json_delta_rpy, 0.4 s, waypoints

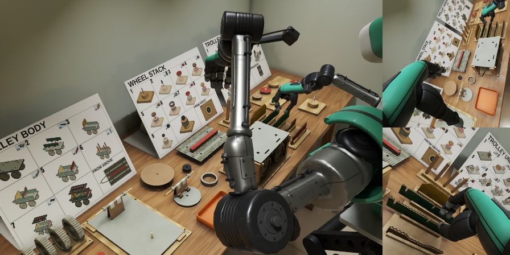R 546 -209 88, 13 4 -99, 96 25 14, 14, tips 15 32 124, 23 61 126, 6 62 125, -10 40 66, -22 39 60. L 320 310 414, 0 0 -100, -87 50 0, 96, tips 15 12 123, 21 -106 124, 4 -106 125, -13 -107 122, -28 -104 102. Base. Camera -204 829 812, 66 -51 -55, -61 -79 1

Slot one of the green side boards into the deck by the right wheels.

{"right": {"position": {"x": 1.2, "y": -0.9, "z": -3.5}, "rotation": {"roll": 0.0, "pitch": -0.2, "yaw": -0.2}, "grip": 0.16, "thumb": {"thumb_x": 0.0, "thumb_y": -0.8, "thumb_z": 0.2}, "index": {"index_x": -0.1, "index_y": 0.4, "index_z": 0.2}, "middle": {"middle_x": 0.0, "middle_y": 0.3, "middle_z": 0.1}, "ring": {"ring_x": 0.0, "ring_y": -0.1, "ring_z": 0.3}, "little": {"little_x": 0.2, "little_y": 0.0, "little_z": 0.3}}, "left": {"position": {"x": 0.2, "y": -0.1, "z": -0.2}}, "base": {"forward": 0.2, "left": 0.2, "turn_left": 0.0}}
